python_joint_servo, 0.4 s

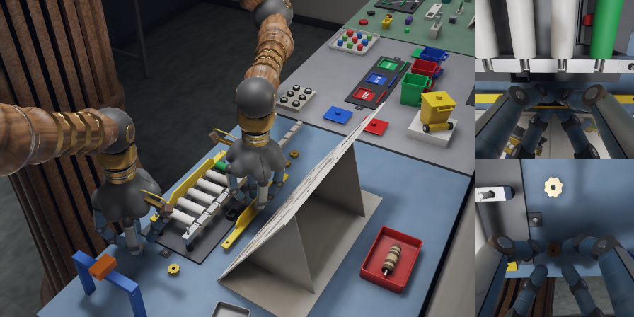R joints 43 86 -147 133 41 -56 -115, 347 -208 53, 0 0 -100, -72 -69 0, 37, tips 0 -29 179, 28 0 179, 0 28 179, -28 0 179. L joints 43 42 -103 108 40 -95 24, 499 34 39, 0 0 -100, -72 70 0, 6, tips 0 13 178, 13 1 178, 0 -13 178, -13 -1 178. Torso joints 483. Base. Camera 917 -655 827, -43 64 -63, 84 54 -3
right.servo_j([0.743, 1.497, -2.562, 2.327, 0.715, -0.983, -2.006])
right.gripper.move(0.037)
right.move_thumb(0.000, -0.029, 0.179)
right.move_index(0.028, 0.000, 0.179)
right.move_middle(0.000, 0.028, 0.179)
right.move_ring(-0.028, 0.000, 0.179)
left.servo_j([0.756, 0.726, -1.805, 1.886, 0.705, -1.654, 0.424])
left.gripper.move(0.006)
left.move_thumb(0.000, 0.013, 0.178)
left.move_index(0.013, 0.001, 0.178)
left.move_middle(0.000, -0.013, 0.178)
left.move_ring(-0.013, -0.001, 0.178)
torso.move(0.483)
base.move(0.000, 0.000, 0.000)

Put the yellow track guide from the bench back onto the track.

right.servo_j([0.741, 1.497, -2.565, 2.325, 0.714, -0.980, -2.032])
left.servo_j([0.705, 0.769, -1.744, 2.024, 0.775, -1.779, 0.533])
left.gripper.move(0.000)
left.move_thumb(0.000, 0.004, 0.173)
left.move_index(-0.001, -0.001, 0.170)
left.move_middle(0.001, 0.001, 0.170)
left.move_ring(0.001, 0.001, 0.170)
